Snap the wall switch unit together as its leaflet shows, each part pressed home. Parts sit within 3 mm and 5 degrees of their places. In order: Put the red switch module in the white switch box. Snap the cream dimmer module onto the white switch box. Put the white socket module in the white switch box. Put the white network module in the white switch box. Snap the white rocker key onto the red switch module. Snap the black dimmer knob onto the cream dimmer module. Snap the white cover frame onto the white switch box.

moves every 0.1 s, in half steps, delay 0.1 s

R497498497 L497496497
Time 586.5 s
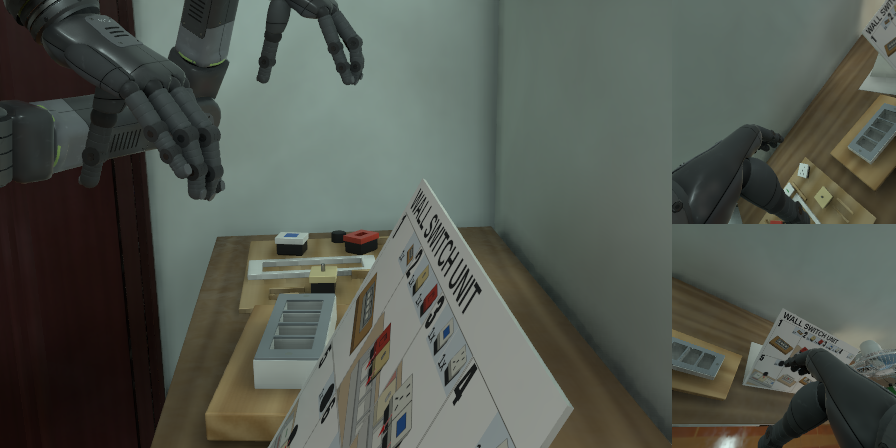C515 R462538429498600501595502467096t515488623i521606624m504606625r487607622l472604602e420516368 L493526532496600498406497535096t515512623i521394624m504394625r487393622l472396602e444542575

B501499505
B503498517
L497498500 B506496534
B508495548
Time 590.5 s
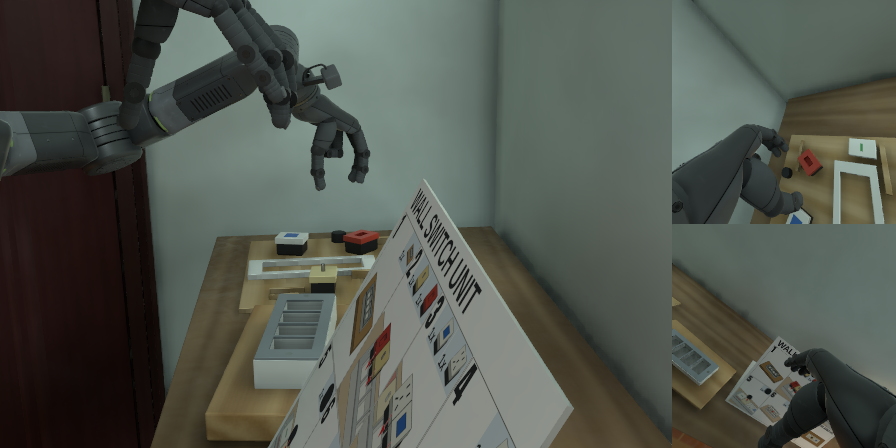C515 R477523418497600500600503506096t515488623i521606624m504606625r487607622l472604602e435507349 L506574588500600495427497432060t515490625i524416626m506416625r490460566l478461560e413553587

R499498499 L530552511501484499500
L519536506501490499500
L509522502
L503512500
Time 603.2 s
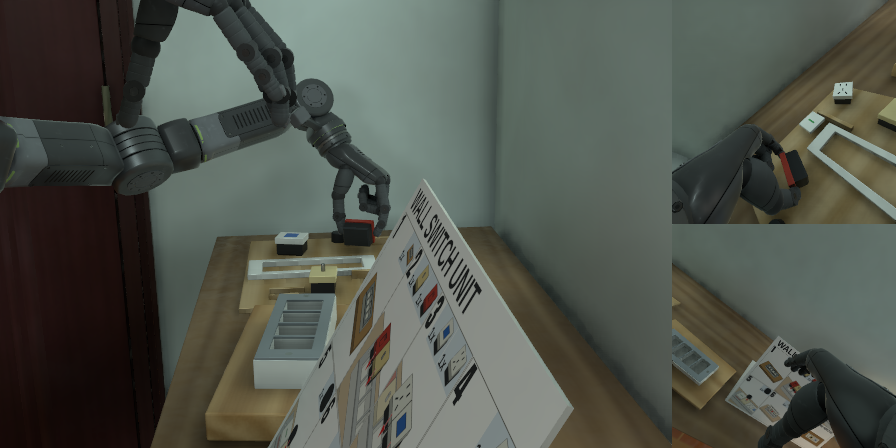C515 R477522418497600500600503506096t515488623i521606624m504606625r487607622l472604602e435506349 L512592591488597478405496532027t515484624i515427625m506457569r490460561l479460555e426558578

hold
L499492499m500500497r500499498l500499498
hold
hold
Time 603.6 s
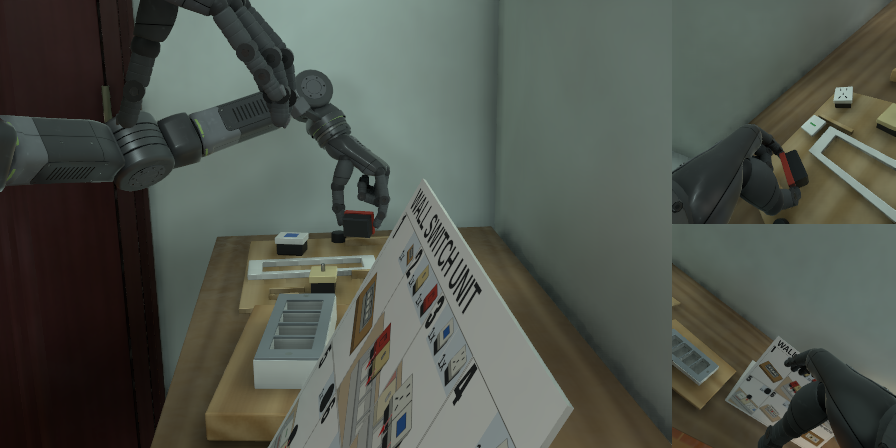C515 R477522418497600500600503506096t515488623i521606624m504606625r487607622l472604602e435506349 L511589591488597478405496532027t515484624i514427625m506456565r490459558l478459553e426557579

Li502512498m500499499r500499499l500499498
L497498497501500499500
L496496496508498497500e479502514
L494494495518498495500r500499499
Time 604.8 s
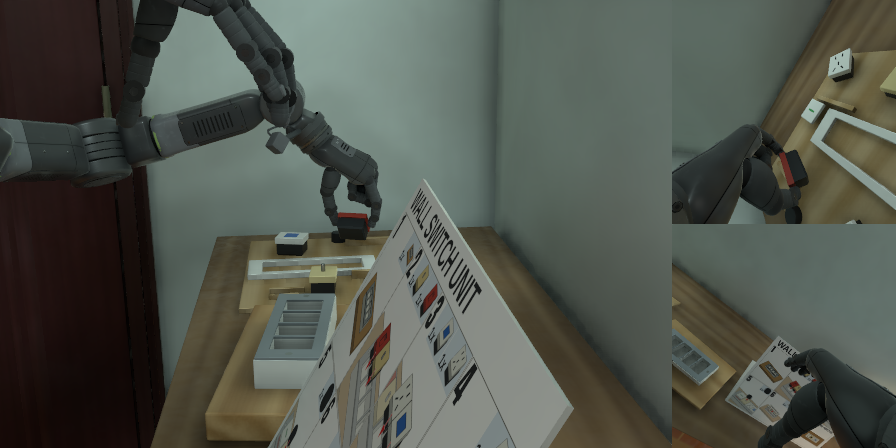C515 R477522418497600500600503506096t515488623i521606624m504606625r487607622l472604602e435507349 L509590590502597524403496525027t515484624i515427625m506456563r490457556l478458550e409559588

L490502491536496490500
L490502491536496490500
L492502490536496490500
L494502492538496491500
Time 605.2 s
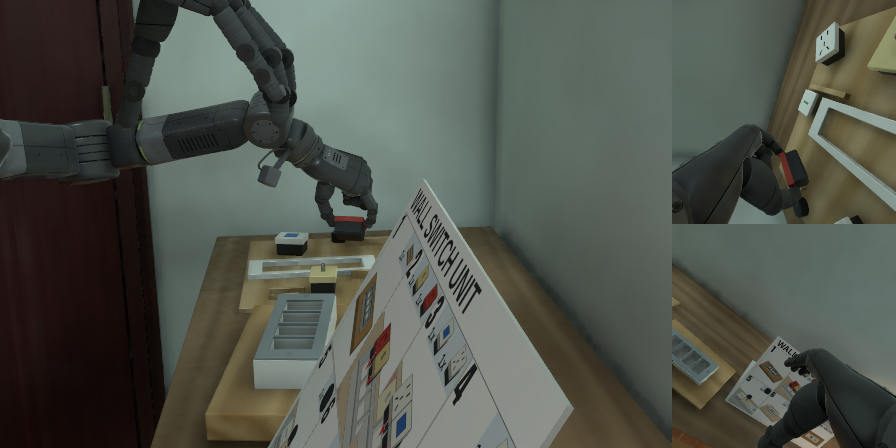C515 R477522418497600500600503506096t515488623i521606624m504606625r487607622l472604602e435506349 L508591590508587549402497521027t515484624i515427625m506456563r490457556l478458550e404559589

L493502493536496493500
L491504492535496491500
L493508493531496493500
L494512495524496495500
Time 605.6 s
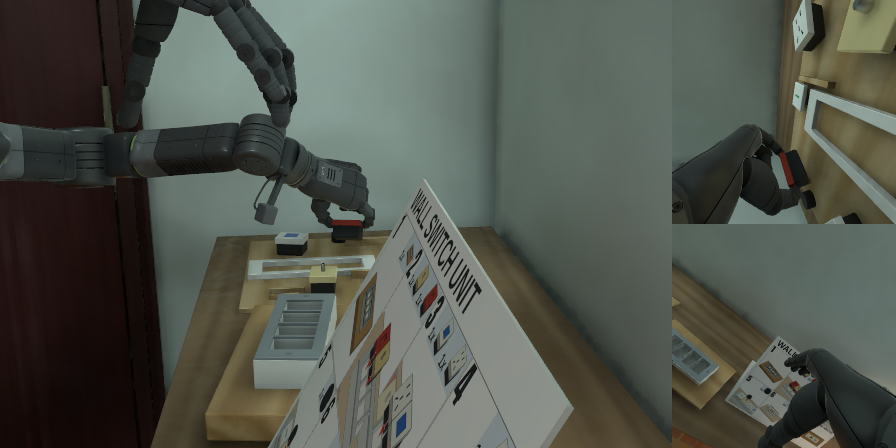C515 R477522418497600500600503506096t515488623i521606624m504606625r487607622l472604602e435506349 L507592590511571570402498517027t515484624i515427625m506456563r490457556l478458550e403561589

L496514496517498496500
L494516495514498496500
L497514497
L499510499
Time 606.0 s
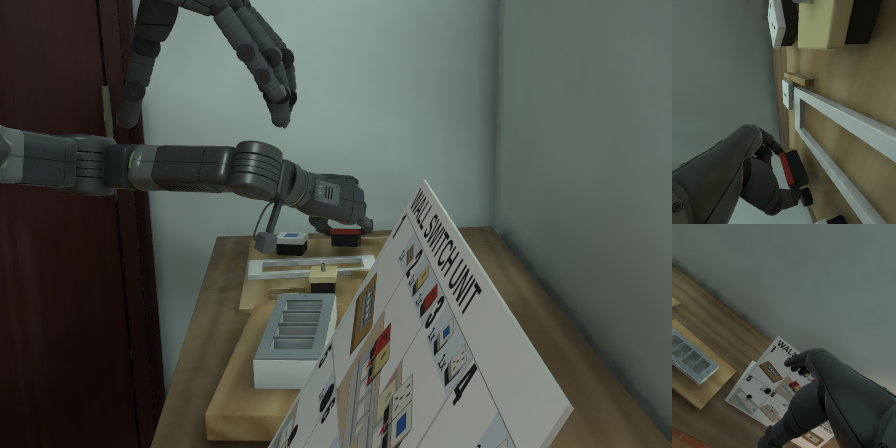C515 R477522418497600500600503506096t515488623i521606624m504606625r487607622l472604602e435506349 L506596589511562578401499515027t515484624i515427625m506456563r490457556l478458550e404564588

L500504500501500501500
L499500499
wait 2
Lt500494499i500506499
Lt499500500i500501500
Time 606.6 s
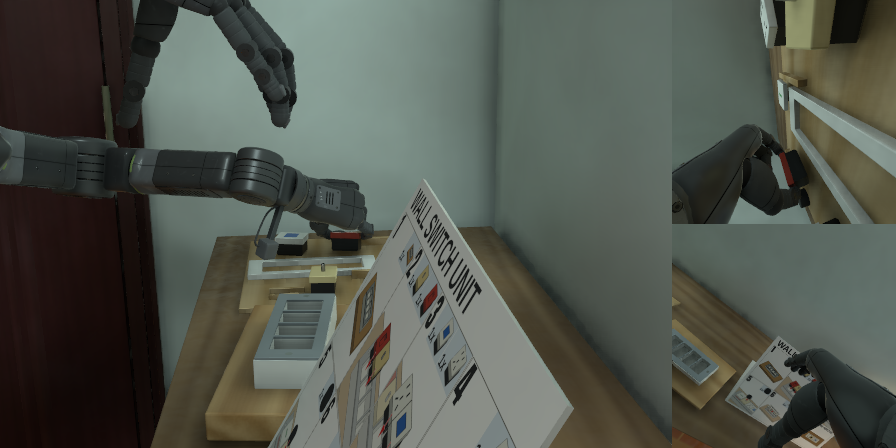C515 R477522418497600500600503506096t515488623i521606624m504606625r487607622l472604602e435506349 L506597590511561578401498515027t515484624i515427625m506456563r490457556l478458550e404564588

Lt500501500i500499500
Lt500501500i500498500
Lt500502500i500498500
Lt500503500i500497500
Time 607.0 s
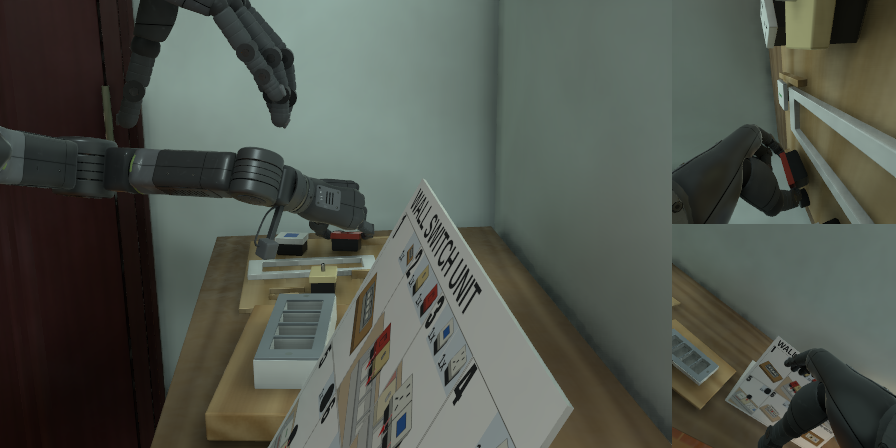C515 R477522418497600500600503506096t515488623i521606624m504606625r487607622l472604602e435506349 L506597590511561578401498515031t515486624i515424625m506456563r490457556l478458550e404564588

Lt500508500i500491500m500501504r500500503l500502503
Lt500506500i500491500m500500506r500501504l500501503
L499498499m500500506r500502507l501502506
Lm500500506
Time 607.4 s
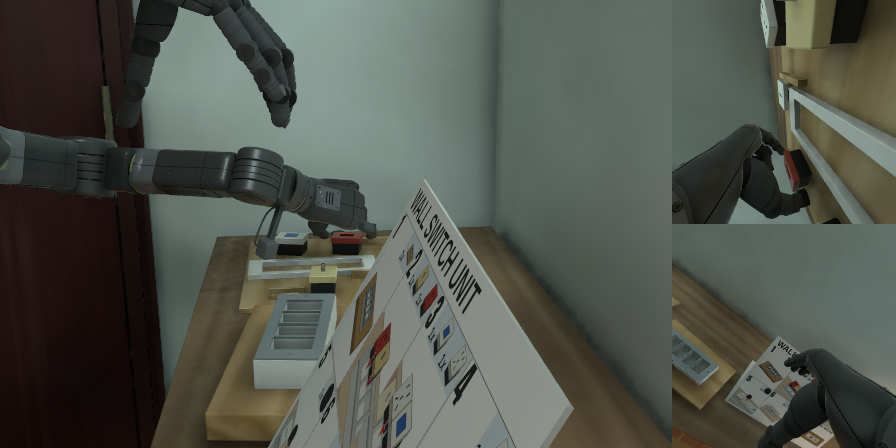C515 R477522418497600500600503506096t515488623i521606624m504606625r487607622l472604602e435506349 L506597590511561578401498515041t515492624i515416626m506456568r490458559l478459553e404564588

Lm500501505r500500504l500500502
Lr500500502l500500502
L497492494t500499500m500500502r500500502l500501502
L497484489l501501503
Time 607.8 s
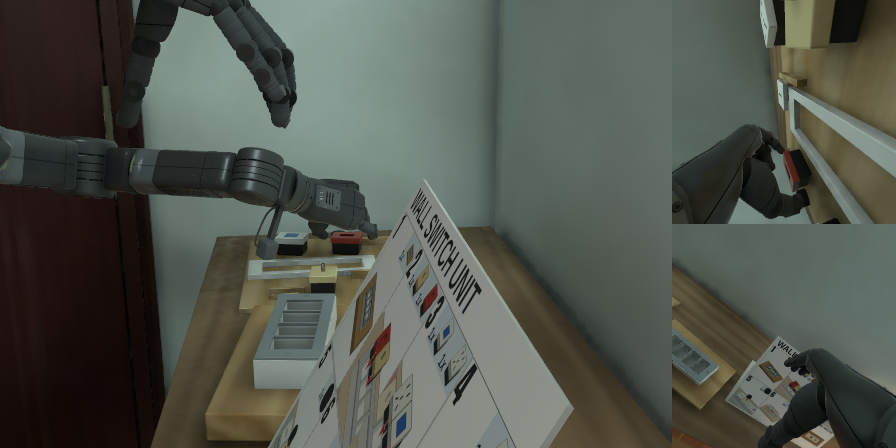C515 R477522418497600500600503506096t515488623i521606624m504606625r487607622l472604602e435506349 L506597590511561578401498515042t515493624i515415625m506457573r490459564l478460557e404564588

L496474483r500501502
L495468479
L498460485493500502500
L500450497480500504500
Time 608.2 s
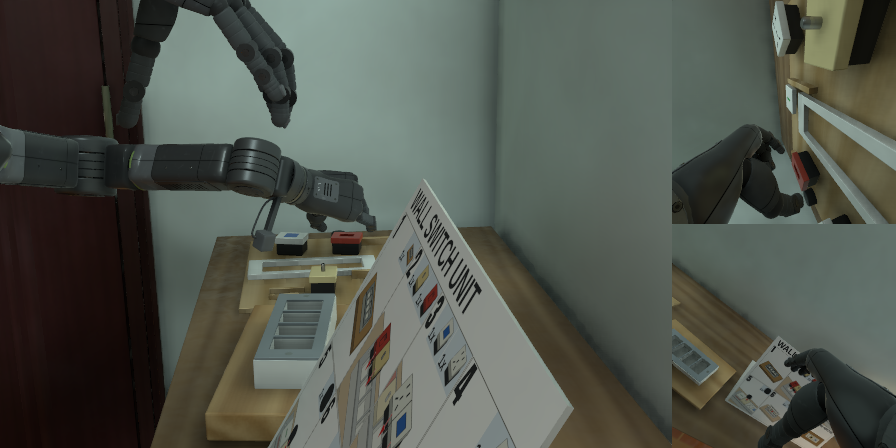C515 R477522418497600500600503506096t515488623i521606624m504606625r487607622l472604602e435506349 L506592586511561578401498515041t515492624i515415625m506457574r490460566l479461560e405564588

L499452504469500504500e500470508
L497468506462500506500
L499482507461500508500
L499488507461500508500
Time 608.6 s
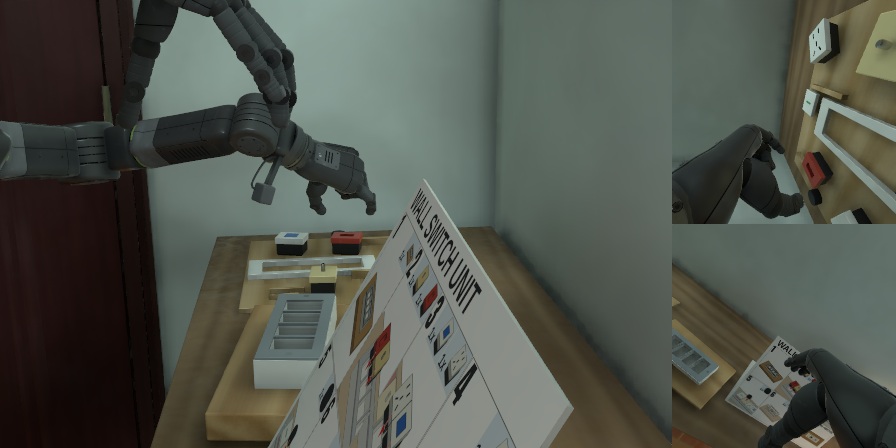C515 R477522418497600500600503506096t515488623i521606624m504606625r487607622l472604602e435507350 L506585586508578562401498516041t515492624i515415625m506457574r490460566l479461560e405559589

L499490507462500506500
L499490507462500506500
L500490508462500506500
L500490508464500507500
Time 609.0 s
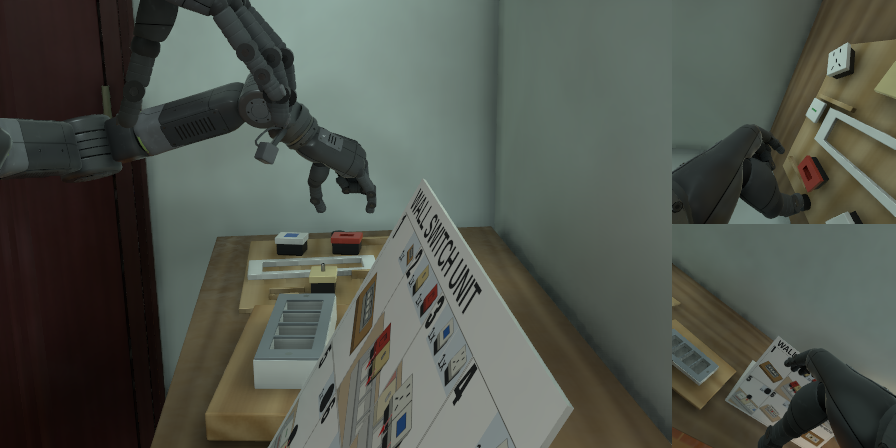C515 R477522418497600500600503506096t515488623i521606624m504606625r487607622l472604602e435507350 L506584587504592538401497516041t515492624i515415625m506457574r490460566l479461560e405557590

L500492508464500507500
L500492508461500508500
L500494508465500506500
L499494507472500504500
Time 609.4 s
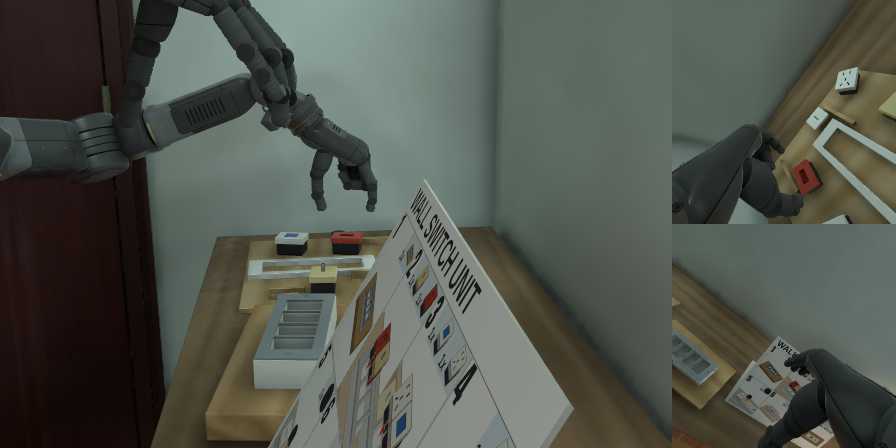C515 R477522418497600500600503506096t515488623i521606624m504606625r487607622l472604602e435507350 L506583588499599511402497517041t515492624i515415625m506457574r490460566l479461560e407557589

L497494503480500504500
L499494501487500502500
L499496499493500502500
L499498499
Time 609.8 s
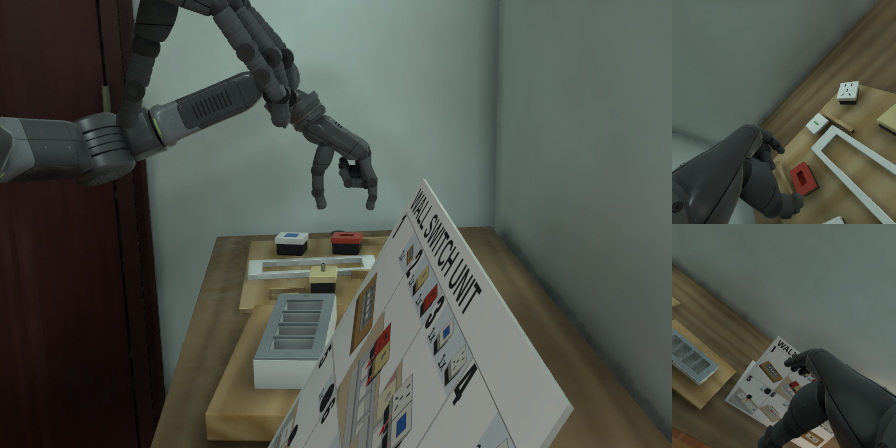C515 R477522418497600500600503506096t515488623i521606624m504606625r487607622l472604602e435507349 L506582588497600498402497518041t515492624i515415625m506457574r490460566l479461560e409557588

hold
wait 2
Lt500501500i500498500m500500501
Lt500505501i502493501m499499512
Lt500512501i505489501m498486535
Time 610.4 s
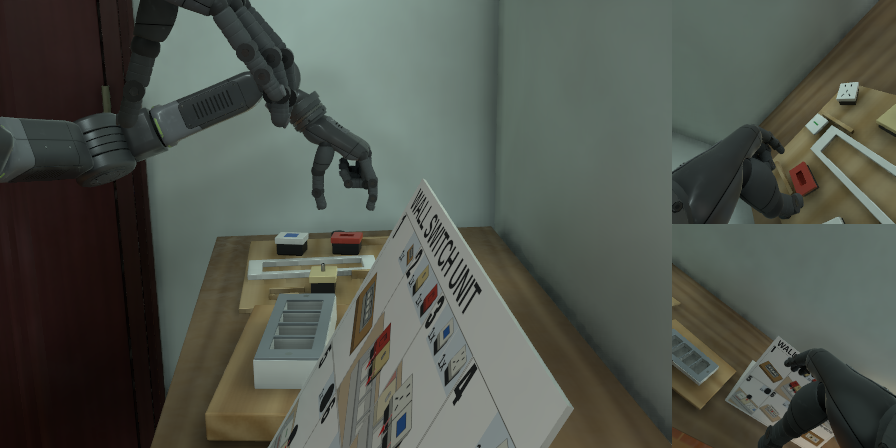C515 R477522418497600500600503506096t515488623i521606624m504606625r487607622l472604602e435507349 L506582588496600497402497518042t515493624i515413626m506457575r490460566l479461560e410558588

Lt500516499i506484499m499463546
Lt500514498i506488498m501443536
Li504492498m502458517
Lm501473502
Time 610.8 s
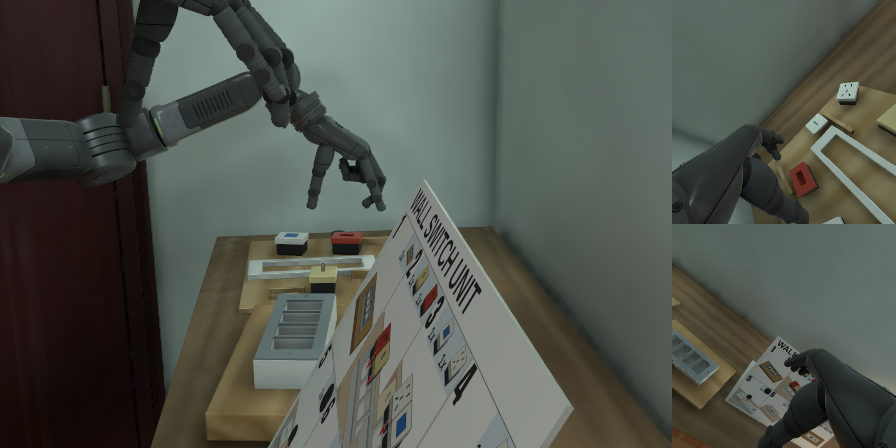C515 R477522418497600500600503506096t515488623i521606624m504606625r487607622l472604602e435507349 L506582588496600498402497518091t515510624i522397625m505412626r490460566l479461560e410558588

Lm500488499
Lm500493499
L497496500t500495501i501506501m500507500
L499498504500498500500t500490501i501512501m500512500
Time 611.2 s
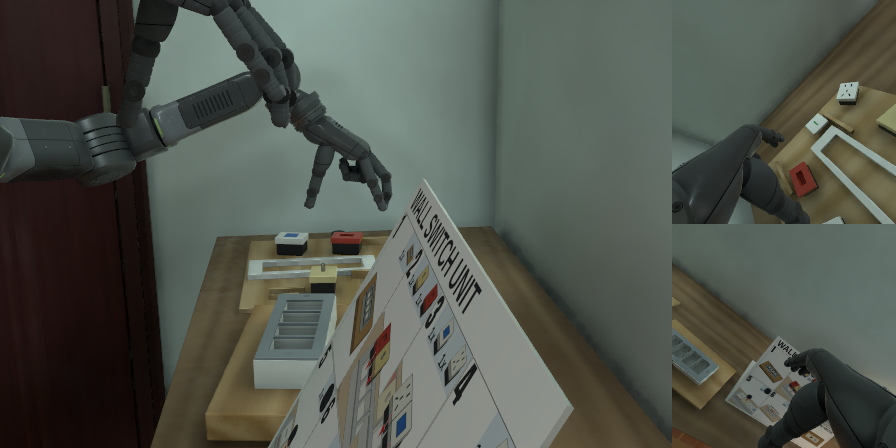C515 R477522418497600500600503506096t515488623i521606624m504606625r487607622l472604602e435507349 L506582588496600498402497518096t515512623i523394624m506394625r490460566l479461560e410558588

L500504506t500485501i500512501m500511500
L499514501t500487500i500511500m500511500
L497518500t500489500i500510500m500510500
L497512500t500496500i500503500m500504500r500500499
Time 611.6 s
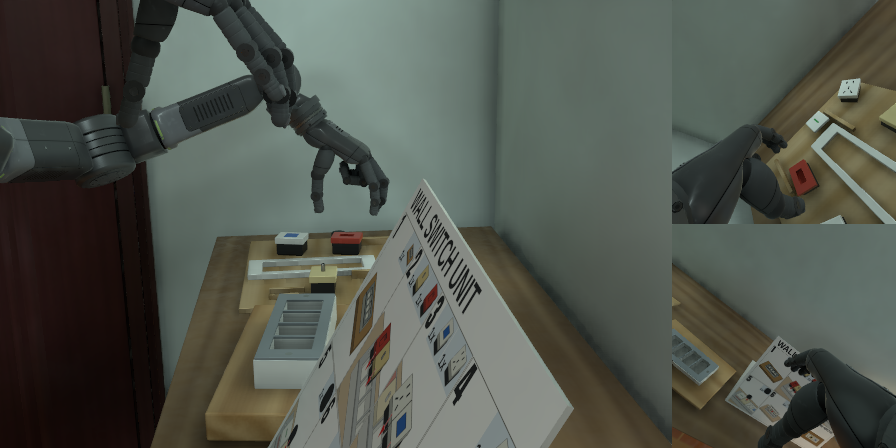C515 R477522418497600500600503506096t515488623i521606624m504606625r487607622l472604602e435507349 L506584589496600497402497517070t515495624i524410626m506410626r490460566l479461560e410558588

Lt500497500i500500499m500501500
L499498499i500500499m500501500
Lt500494500i500503500m500504500l500500499
Lt500499500m500502500l500499500
Lr500500501l500500501
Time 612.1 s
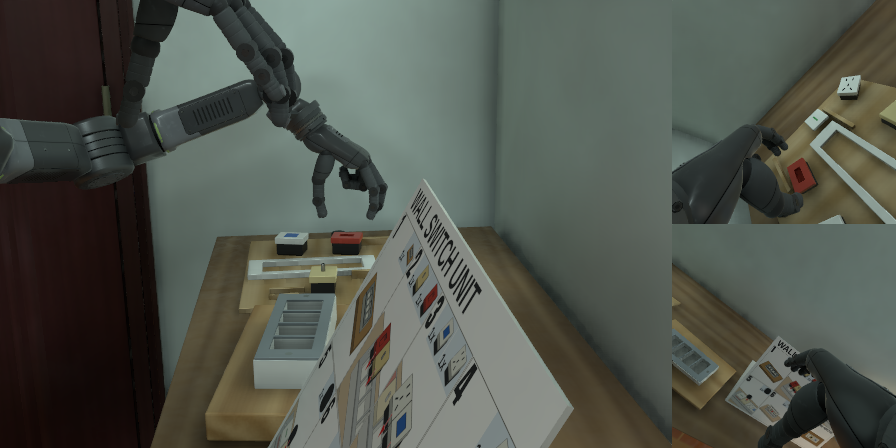C515 R477522418497600500600503506096t515488623i521606624m504606625r487607622l472604602e435507349 L506586590496600497402497517062t515491624i524414625m506414626r490460566l479461559e409559588

L497500497l500500501
L497518497
L496538499
L497542500
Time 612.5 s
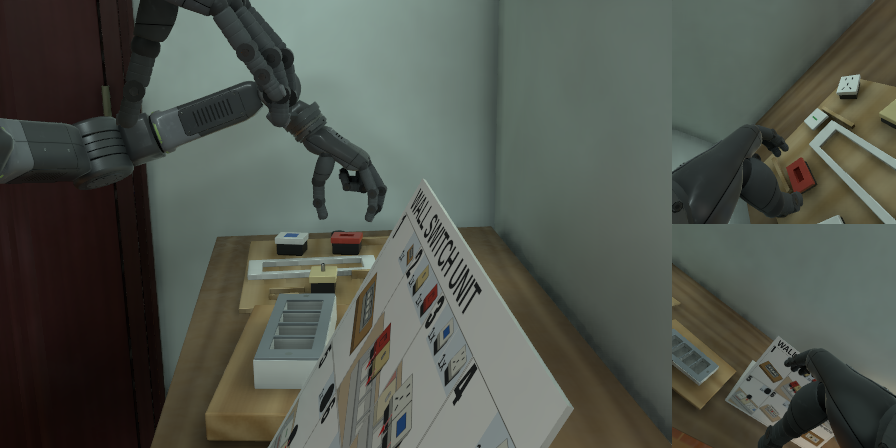C515 R477522418497600500600503506096t515488623i521606624m504606625r487607622l472604602e435507349 L506587590496600497402497517060t515491624i524415625m506415626r490460566l479461560e409559588

L499532499
L500520497
L499510499
L499502499
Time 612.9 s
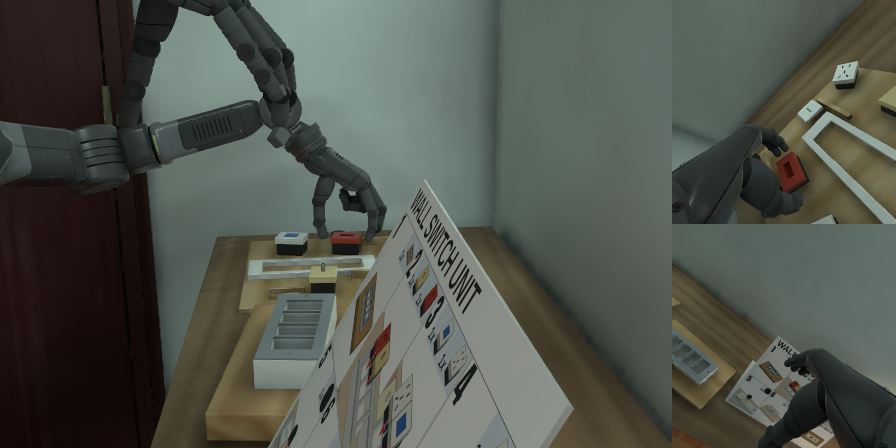C515 R477522418497600500600503506096t515488623i521606624m504606625r487607622l472604602e435507349 L506595590496600497402497517060t515491624i524415625m506415625r490460566l479461560e407561588

hold
hold
Lt500494500i500506500m500506500
Lt500489500i500511500m500511500
Lt500488500i500512500m500512500
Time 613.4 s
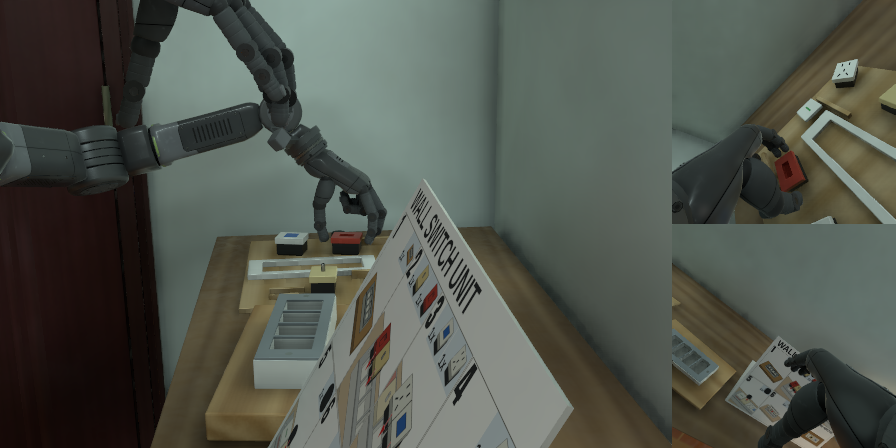C515 R477522418497600500600503506096t515488623i521606624m504606625r487607622l472604602e435507349 L506596590496600497402497517054t515488624i524419625m506418626r490460566l479461560e407562588

Lt500498500i500501500m500501500r500500499l500500499
Lt500494499i500501500m500502499r500499498l500500498
Lt501487498i499504499m500504498r500500497l500500497
L499490499t501487498i499506499m500506498r500500497l501500497
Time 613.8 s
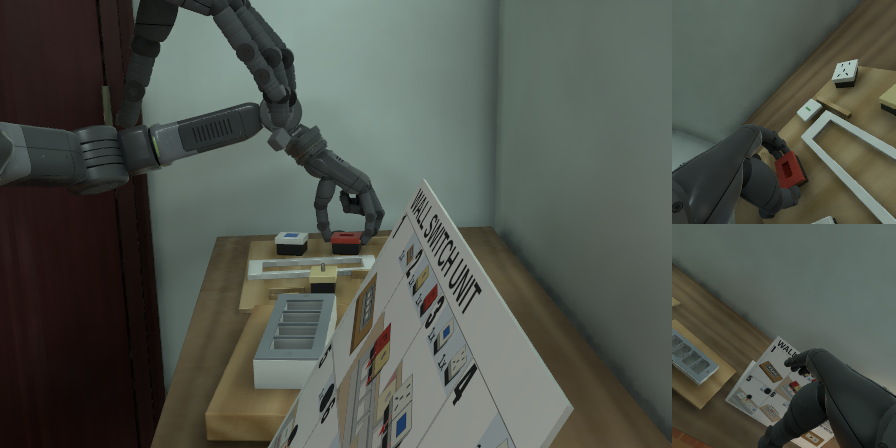C515 R477522418497600500600503506096t515488623i521606624m504606625r487607622l472604602e435507349 L506596590496600497402497517044t515482624i524423626m506423625r490460565l479461559e407562588

L497476497t501486498i499509499m500508498r500500497
L497454497r500500497l501499498
L497432497r500500497l500500498
L497438497r500500497l500500498
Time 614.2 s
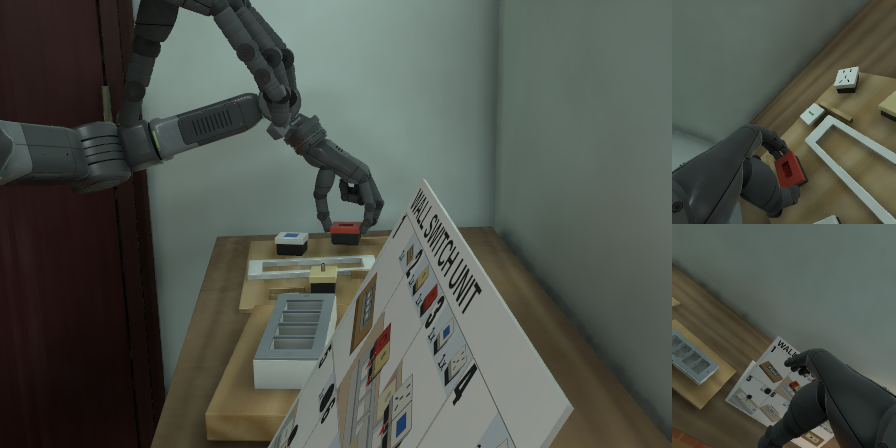C515 R477522418497600500600503506096t515488623i521606624m504606625r487607622l472604602e435507349 L506590590496600497402497517042t515482624i523425626m506425625r491460561l479460555e408560588

L497466497r500500497l500500498
hold
Lr499499498l500499498
hold
L498494493
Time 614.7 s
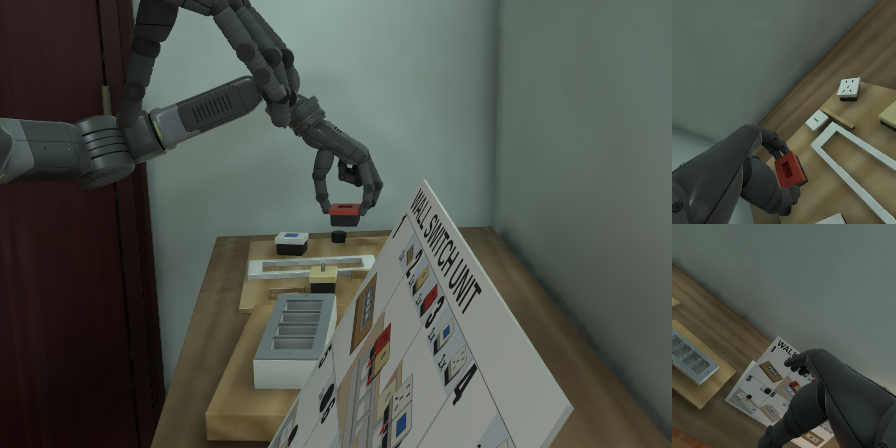C515 R477522418497600500600503506096t515488623i521606624m504606625r487607622l472604602e435507349 L505584590496600497402497517042t515482624i523425626m506425625r490460558l479460553e409558588

L494482473499498499500i500507499r500499499l500499499e494492503
L489472450e490490505
L485470421500498500500e490492505
L482478400r500499499
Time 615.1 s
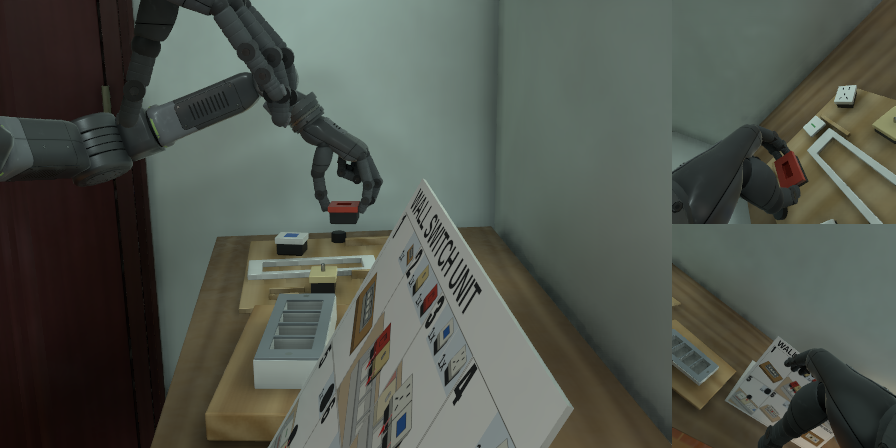C515 R477522418497600500600503506096t515488623i521606624m504606625r487607622l472604602e435506349 L505581585497600497401497516042t515482624i524425626m506425625r490459557l478459551e408557588

L482484389499498501500
L483486385499496501500
L482488386
L480488388
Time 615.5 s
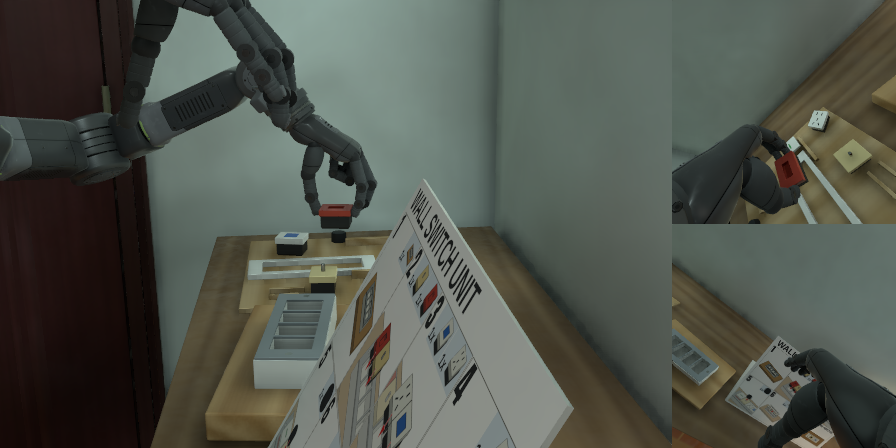C515 R477522418497600500600503506096t515488623i521606624m504606625r487607622l472604602e435507349 L502578563496600497401497514042t515482624i524425626m506425625r490458556l478459551e408558588

L479490386499498501500
L479490386
L483490388497498500500
L483490388499498499500
